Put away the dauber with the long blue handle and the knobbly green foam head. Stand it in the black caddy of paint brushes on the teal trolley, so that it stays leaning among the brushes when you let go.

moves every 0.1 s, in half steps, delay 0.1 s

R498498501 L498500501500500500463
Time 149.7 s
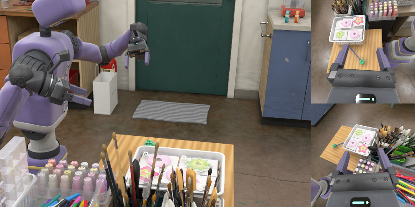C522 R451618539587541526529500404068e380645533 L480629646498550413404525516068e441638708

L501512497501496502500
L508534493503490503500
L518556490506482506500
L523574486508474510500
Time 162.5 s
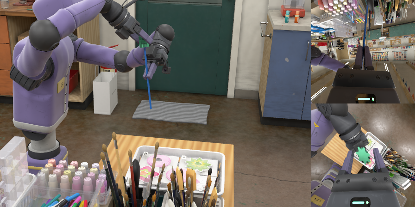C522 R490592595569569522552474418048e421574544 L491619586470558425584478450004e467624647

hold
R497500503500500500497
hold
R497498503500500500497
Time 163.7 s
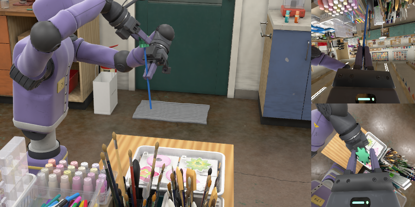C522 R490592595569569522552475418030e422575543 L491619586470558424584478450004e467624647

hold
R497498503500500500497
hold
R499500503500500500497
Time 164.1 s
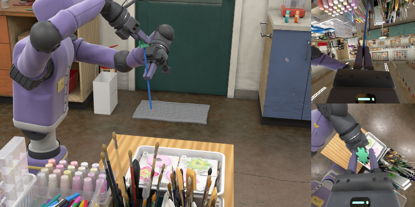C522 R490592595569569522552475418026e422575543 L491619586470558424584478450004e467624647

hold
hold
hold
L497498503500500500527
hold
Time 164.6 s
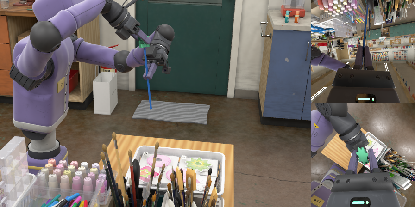C522 R490592595569569522552475418025e422575543 L491619586470558424584478450004e467624647

R497498503
hold
hold
hold
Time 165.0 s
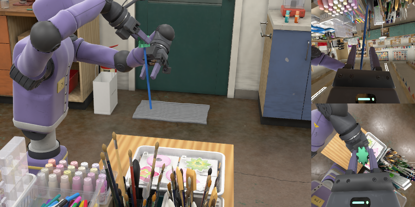C522 R490592595569569522552475418025e422575543 L491619586470558424584478450031e467624647

L498496507
L501490516
R500502494501506502500 L504482526e506480519
R506506475501518504500 L506476532e509472527
R513510456504530505500 L508472537500498500500e508470529
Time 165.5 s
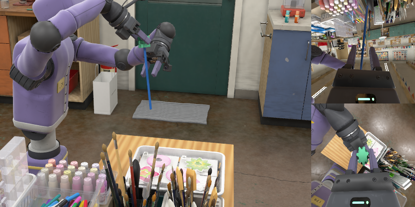C522 R491593593569569520549476416025e422575543 L492616589470558424584478450031e469621651

R516514440506540504500 L510470541e507466527
R516518427508548504500 L510470541e504464526
R513522420509554503500 L511470540
R509522415509558501500 L510472537
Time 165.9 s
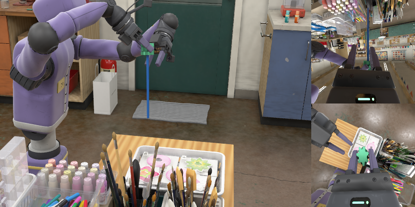C522 R495597578570571502520482404025e420576541 L496610598470558424584478450031e470614657

R505522414508558499500 L505478528
R501522413507558496500 L499488517
R497522415504558494500 L496496508
R493522416504558494500e504512492 L495498504
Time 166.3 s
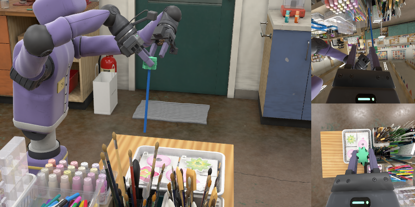C522 R496602559566571476477489403025e418577539 L498606602470558424584478450031e470611658

R489524415506558492500e505516490
R485522423504554488500e503514491
R482518432501548489500
R482516445501540491500
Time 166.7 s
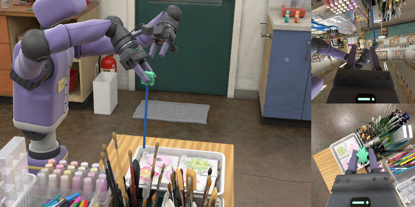C522 R493607541556568454440495420025e417580536 L498606602470558424584478450031e470611658

R487512460499530492500
R490508476498520494500
hold
hold
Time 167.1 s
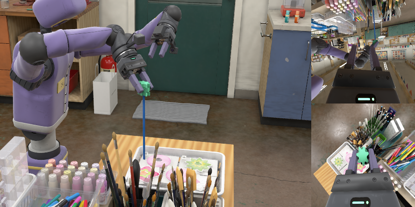C522 R491610533550566443426499433025e417581535 L498606602470558424584478450031e470611659

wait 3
L494500502
hold
hold
R497526503497500499500
R499554504497500497500
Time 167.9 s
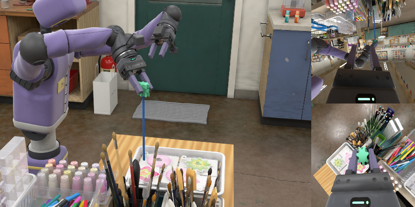C522 R491610533549566443425499434025e417581535 L498606602470558424584478450031e470611658

R502570506495500497500
R501580508495500497500
R499584511495500497500e530530496
R499582511496498499500
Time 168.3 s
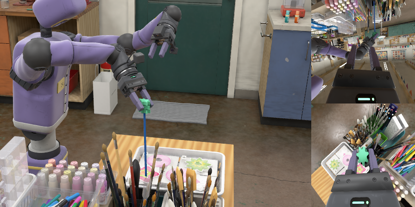C522 R492627534551562440425498434025e421587534 L498606602470558424584478450031e470611658

R499570509496498499500
R498558507
R497552503498500501500
R497550503
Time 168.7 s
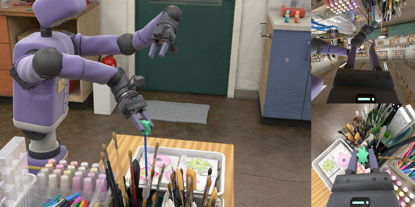C522 R492643535551560439425496434025e426592534 L498606602470558424584478450031e470611659

R498552501501500502500
R499550498501498504500
R499548498
R499544498501498504500
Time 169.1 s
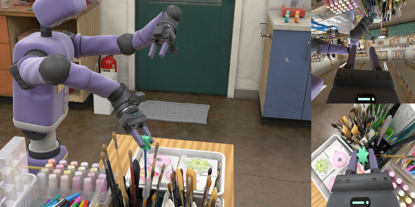C522 R493655535551561439426495433025e430597535 L498606602470558424584478450031e470611659

R501534497
R500522500
R498514501501500502500
R498510501
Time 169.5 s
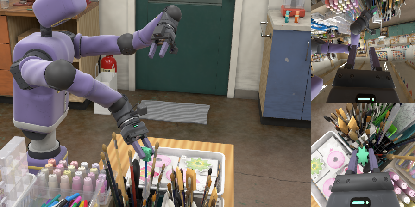C522 R493662534550562440426494433025e432600535 L498606602470558424584478450031e470611659

hold
hold
hold
hold
R497498503500500500519
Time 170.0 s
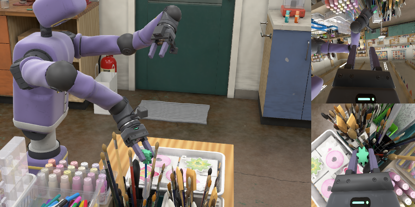C522 R493663534549563440426493433025e433600535 L498606602470558424584478450031e470611659

hold
hold
R498498501
R498496501
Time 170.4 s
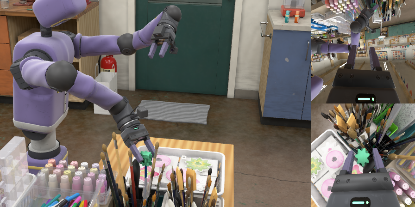C522 R493663534549563440426494433044e433600535 L498606602470558424584478450031e470611659

R494490506
R492480513
R489468523
R485454530
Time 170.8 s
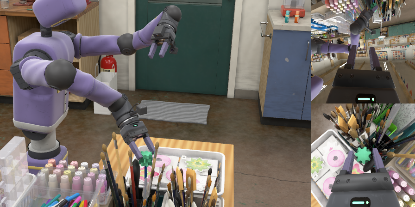C522 R492659536549563440426494433044e432598535 L498606602470558424584478450031e470611659

R483444537
R480436540
R479432543
R479434543500500500500
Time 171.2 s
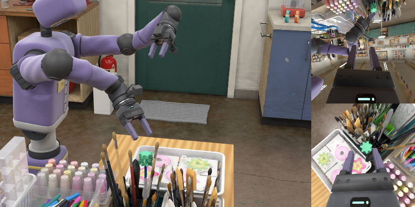C522 R488646545550563440427494432044e430590537 L498606602470558424584478450031e470611659

R482444535
R486458528
R492476515
R496490506
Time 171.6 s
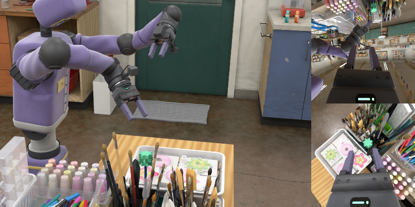C522 R486637550550563440427494432044e428585539 L498606602470558424584478450031e470611658

hold
hold
hold
hold
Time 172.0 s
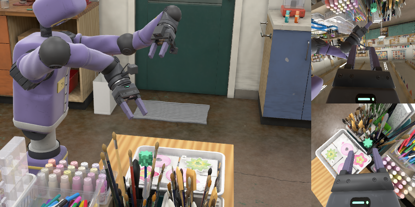C522 R486637550550563440427494432044e428585539 L498606602470558424584478450031e470611659

hold
hold
hold
hold
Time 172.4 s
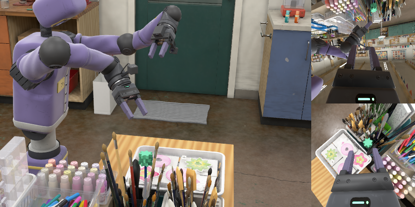C522 R486637550550563440427494432044e428585539 L498606602470558424584478450031e470611659

done
